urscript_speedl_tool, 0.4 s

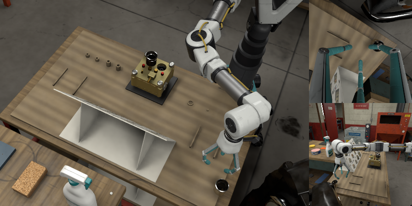R 307 1140 528, 1 100 1, -44 1 -90, 62, tips 0 -38 199, 32 18 199, -32 19 200. Base. Camera 1250, 5 83 56, 100 -7 0

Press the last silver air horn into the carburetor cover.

speedl(in_tool([0.032, 0.021, 0.026, 0.00, -0.01, -0.01]), a=5)
rq_move(150)
set_thumb([0.000, -0.005, 0.000])
set_index([0.005, 0.003, 0.000])
set_middle([-0.005, 0.003, 0.000])
set_base([0.000, 0.000, 0.000])
